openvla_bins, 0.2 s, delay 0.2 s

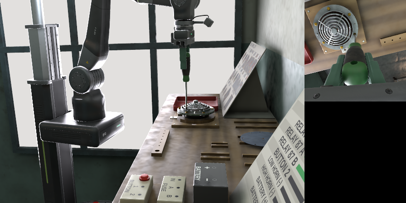R 115 -128 1195, 4 97 22, -34 22 -91, 31. Base. Camera 378, -4 -97 -23

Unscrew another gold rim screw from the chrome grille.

128 129 127 125 47 108 50 128 128 128
